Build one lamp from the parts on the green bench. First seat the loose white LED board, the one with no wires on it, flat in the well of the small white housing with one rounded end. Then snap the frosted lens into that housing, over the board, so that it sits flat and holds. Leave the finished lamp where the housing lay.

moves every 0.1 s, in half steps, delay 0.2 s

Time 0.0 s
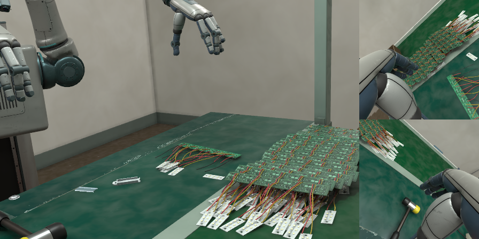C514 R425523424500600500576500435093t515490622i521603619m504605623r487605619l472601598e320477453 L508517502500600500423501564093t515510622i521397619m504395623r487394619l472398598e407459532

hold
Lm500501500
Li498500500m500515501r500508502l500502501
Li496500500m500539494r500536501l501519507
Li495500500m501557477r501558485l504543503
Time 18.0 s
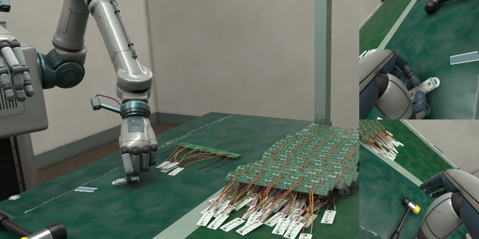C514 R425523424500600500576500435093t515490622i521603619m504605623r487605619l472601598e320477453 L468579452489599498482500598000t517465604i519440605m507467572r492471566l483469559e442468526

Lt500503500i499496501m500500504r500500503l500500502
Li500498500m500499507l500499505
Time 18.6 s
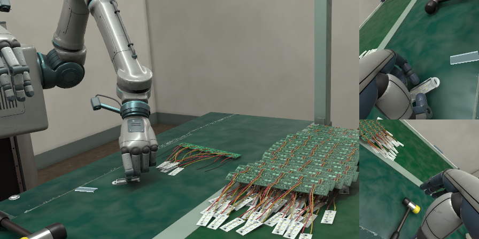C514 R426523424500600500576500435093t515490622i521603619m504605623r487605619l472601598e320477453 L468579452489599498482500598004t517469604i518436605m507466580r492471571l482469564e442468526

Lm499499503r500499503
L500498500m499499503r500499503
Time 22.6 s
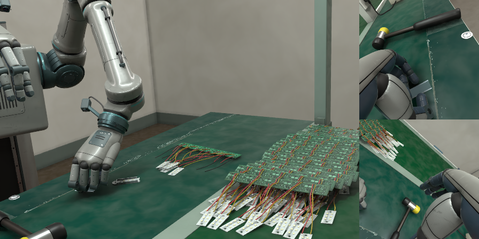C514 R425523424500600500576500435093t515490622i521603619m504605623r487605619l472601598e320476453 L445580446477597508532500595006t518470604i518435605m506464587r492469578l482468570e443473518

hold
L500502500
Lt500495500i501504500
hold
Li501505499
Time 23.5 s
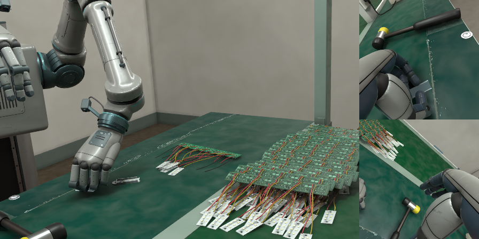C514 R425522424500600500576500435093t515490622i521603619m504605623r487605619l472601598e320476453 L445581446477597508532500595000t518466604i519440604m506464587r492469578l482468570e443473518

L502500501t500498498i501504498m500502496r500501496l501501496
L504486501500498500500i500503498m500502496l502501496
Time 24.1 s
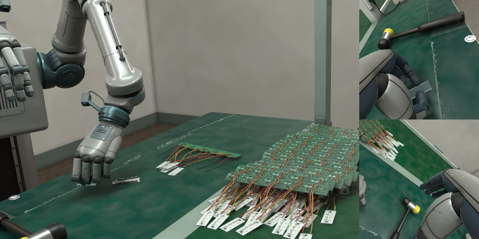C514 R425523424500600500576500435093t515490622i521603619m504605623r487605619l472601598e320476453 L448575447477597506524500597000t518466604i519441604m506466581r492470573l483469564e441469521

L574480518500466500500m500501496r500501496l501500497e499490517
L577496518502466501500m500501496r500501496e508500512
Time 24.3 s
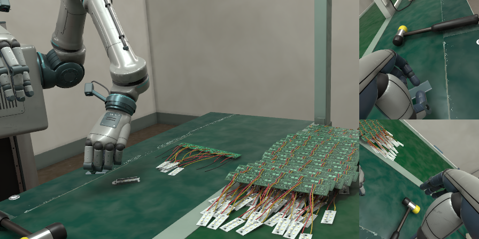C514 R425522424500600500576500435093t515490622i521603619m504605623r487605619l472601598e320476453 L456570449476597503512500599000t518465604i519441604m507467579r492471571l484470562e440467525

L574506518502468501500e516504509
L559512514500474500500i501505497m500500497r500500497l500499499e517506504
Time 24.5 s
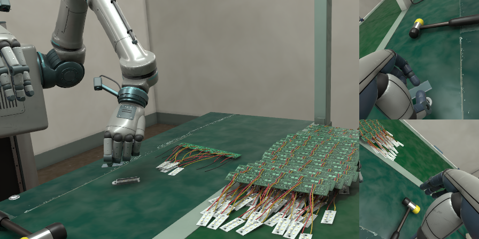C514 R425523424500600500576500435093t515490622i521603619m504605623r487605619l472601598e320477453 L464569451476597500498500600000t518465604i519440604m507468576r492471569l484470560e441467526

L542514509498480499500e514506502
L522510505
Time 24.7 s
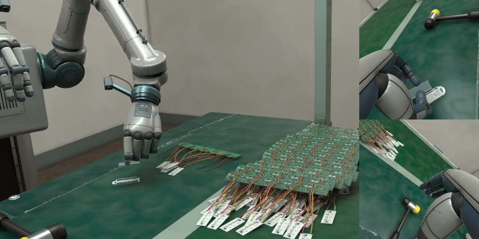C514 R426522424500600500576500435093t515490622i521603619m504605623r487605619l472601598e320476453 L471571452475597497488500599000t518465604i519440604m507468575r492471568l484469559e443467527

Lm500500499r499500497
hold
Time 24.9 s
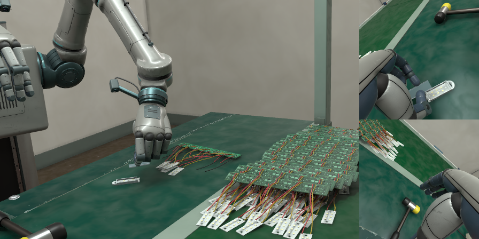C514 R426523424500600500576500435093t515490622i521603619m504605623r487605619l472601598e320476453 L474572453476597496484500599000t518465604i519441604m507468574r492471567l483469559e444468527

Lt499498498i501504498r500499499l500500502
L498502499t499499498i501503498m500499502r500499501l500500503
L484506497m500499504r500499502l501500504
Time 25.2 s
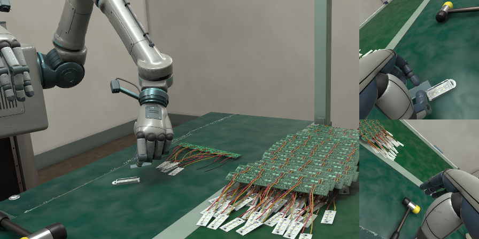C514 R425522424500600500576500435093t515490622i521603619m504605623r487605619l472601598e320476453 L474572453476597496484500599000t518465604i519441604m507468573r492471566l483469558e444468527

L470512495500502500500
L467518496500504500500r500500501l501500503
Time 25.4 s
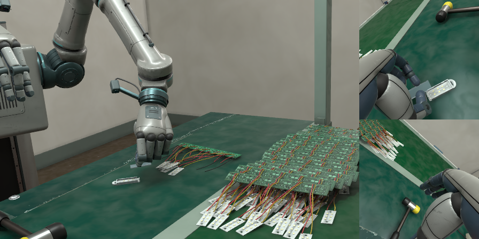C514 R426522424500600500576500435093t515490622i521603619m504605623r487605619l472601598e320476453 L473572453476597496484500599000t518465604i519440604m507467574r492470567l483469560e444468527

L473522495500504500500
L483522496
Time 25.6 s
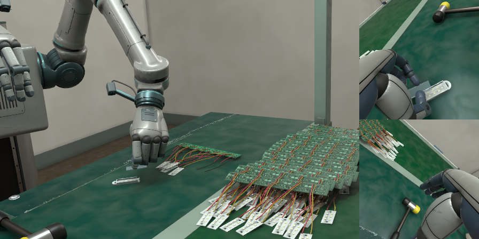C514 R426523424499600500576500435093t515490622i521603619m504605623r487605619l472601598e320476453 L470573452476597496484500599000t518465604i519440604m507467576r492470569l483469561e444468527

L493518499500502500500
L497510500
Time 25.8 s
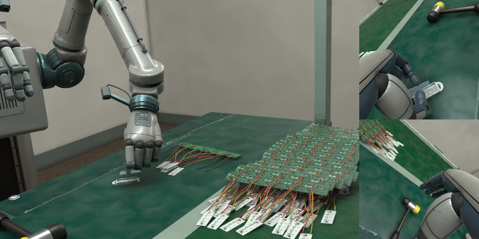C514 R425522424500600500576500435093t515490622i521603619m504605623r487605619l472601598e320476453 L467576452476597497486500599000t518465604i519440604m507467577r492470570l483469562e445469526

hold
hold
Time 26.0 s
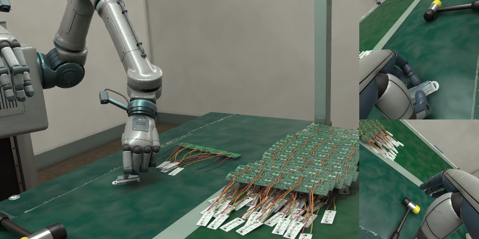C514 R426523424499600500576500435093t515490622i521603619m504605623r487605619l472601598e320476453 L466578452476597497487500599000t518465604i519440604m507467577r492470570l483469562e446470526

L500500500500498500500
L500500500500492500500
